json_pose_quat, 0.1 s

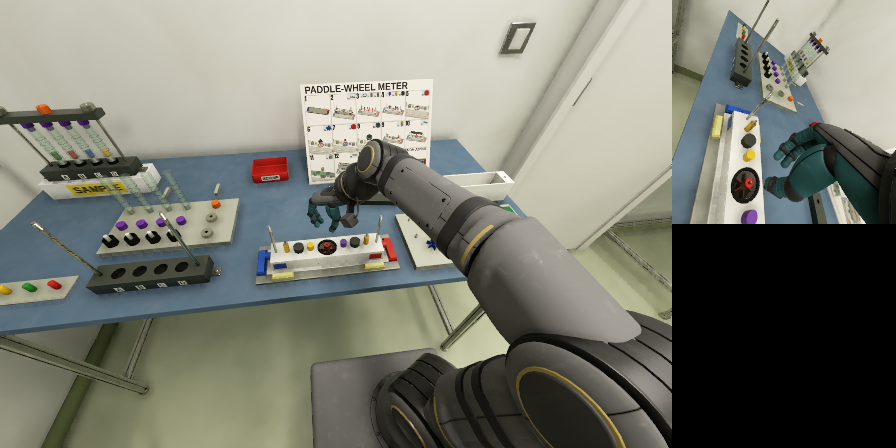R 392 128 126, 0 0 -100, 66 75 0, 22, tips 13 22 105, 20 57 106, 5 57 105. Base. Head -7 47. Camera 18 149 530, 68 -8 -73, -12 -99 0
{"arm": {"position": [0.392, 0.128, 0.126], "rotation": [0.001, 0.352, 0.936, 0.000], "gripper": 0.022, "thumb": [0.013, 0.022, 0.105], "index": [0.020, 0.057, 0.106], "middle": [0.005, 0.057, 0.105]}, "base": [0.000, 0.000, 0.000], "head": [-0.119, 0.822]}

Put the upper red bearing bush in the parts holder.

{"arm": {"position": [0.391, 0.129, 0.090], "rotation": [0.001, 0.352, 0.936, 0.002], "middle": [0.005, 0.057, 0.106]}}
